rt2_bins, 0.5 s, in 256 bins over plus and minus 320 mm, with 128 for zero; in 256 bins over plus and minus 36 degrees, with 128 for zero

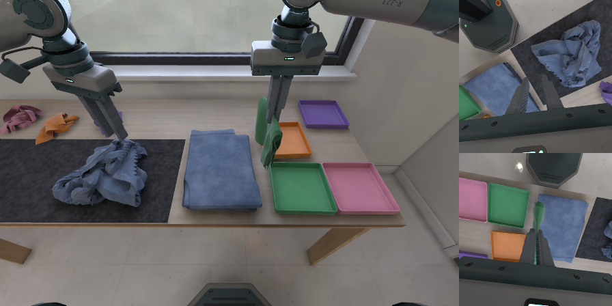R 512 -108 329, 0 0 -100, -2 100 0, 5. L 490 289 297, 0 0 -100, 34 94 0, 30. Base. Head 0 49. Camera 133 0 628, 66 0 -75, 0 -100 0

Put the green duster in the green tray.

0 128 128 128 128 128 128 247 128 128 128 128 128 128 195 128 88 128 128 128
